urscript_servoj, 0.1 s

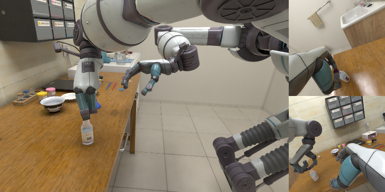R joints 125 27 -101 132 -165 89 -23, 662 131 136, 46 64 -61, 86 -50 13, 72, tips 21 12 153, 30 104 155, 6 105 154. L joints 143 38 -117 89 90 -108 156, 784 307 96, 0 0 -100, 34 -94 0, 7, tips 25 -38 133, 27 -75 135, 8 -56 81. Torso joints 280. Camera 601 749 348, 4 -93 -37, -100 -6 4
servoj([2.1747, 0.4646, -1.7689, 2.3030, -2.8755, 1.5544, -0.4001]) # right
rq_move(101) # right
set_thumb([0.021, 0.012, 0.153]) # right
set_index([0.030, 0.104, 0.155]) # right
set_middle([0.006, 0.105, 0.154]) # right
servoj([2.4989, 0.6557, -2.0394, 1.5584, 1.5635, -1.8931, 2.7256]) # left
rq_move(241) # left
set_thumb([0.025, -0.038, 0.133]) # left
set_index([0.027, -0.075, 0.135]) # left
set_middle([0.008, -0.056, 0.081]) # left
set_torso([0.280])

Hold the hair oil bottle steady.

servoj([2.3107, 0.3733, -1.9319, 2.2669, -2.8605, 1.5360, -0.1796]) # right
set_thumb([0.022, 0.012, 0.153]) # right
set_middle([0.006, 0.104, 0.154]) # right
servoj([2.4952, 0.6564, -2.0410, 1.5580, 1.5594, -1.8880, 2.7264]) # left
rq_move(255) # left
set_thumb([0.024, -0.041, 0.132]) # left
set_index([0.027, -0.072, 0.134]) # left
